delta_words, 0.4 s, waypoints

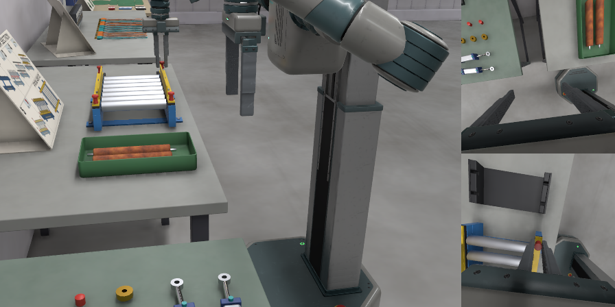R -248 429 1876, 0 100 0, 98 0 20, 18. L 21 286 964, 0 100 0, -19 0 98, 128. Base. Camera 544, 1 39 92, 100 -1 0

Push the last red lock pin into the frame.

R down 18 tipaway 0 close 18 L near 1 B500501500
